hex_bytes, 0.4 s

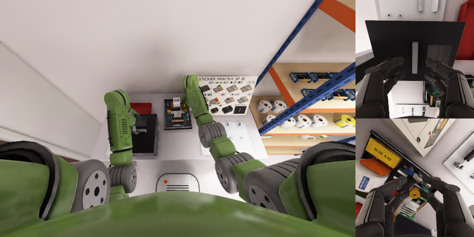R 69 712 488, 0 100 0, 67 0 -75, 31, tips 18 -23 146, 18 24 146, -18 17 148, -18 -18 149. L -253 643 313, 0 100 0, 0 0 100, 46, tips 18 31 147, 18 -31 146, -18 -31 147, -18 31 146. Base. Head 0 60. Camera 826, 0 87 50, 100 0 0

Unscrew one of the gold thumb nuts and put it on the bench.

8007BE801804805455C0E8008008008008008008008008008008008007FC803800800800800A17800800800800800800800800800800800800800800800800800
